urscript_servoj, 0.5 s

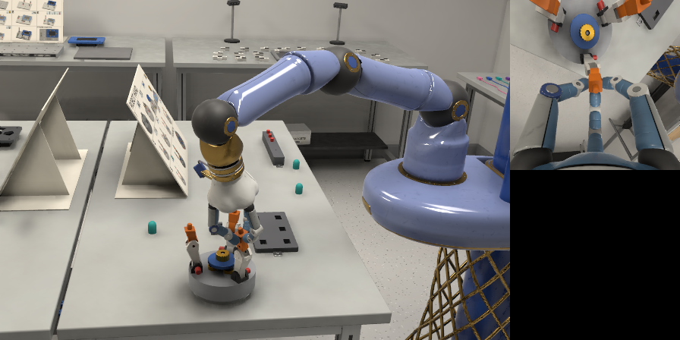R joints -19 67 36 42 -32 97 -141, 548 277 981, -25 -20 -95, -97 -3 26, 13, tips 0 -17 146, 16 9 146, -7 4 142. Torso joints 591. Base. Camera 689 1241 1526, -15 -91 -39, -99 14 4
servoj([-0.3258, 1.1696, 0.6323, 0.7282, -0.5669, 1.6876, -2.4646])
rq_move(231)
set_thumb([0.000, -0.017, 0.146])
set_index([0.016, 0.009, 0.146])
set_middle([-0.007, 0.004, 0.142])
set_torso([0.591])
set_base([0.000, 0.000, 0.0000])

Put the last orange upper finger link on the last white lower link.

servoj([-0.2130, 1.0067, 0.6588, 1.0846, -0.5684, 1.3958, -2.3714])
rq_move(255)
set_thumb([0.000, -0.010, 0.143])
set_index([0.008, 0.000, 0.141])
set_middle([-0.007, 0.004, 0.141])
set_base([0.000, 0.000, 0.0001])
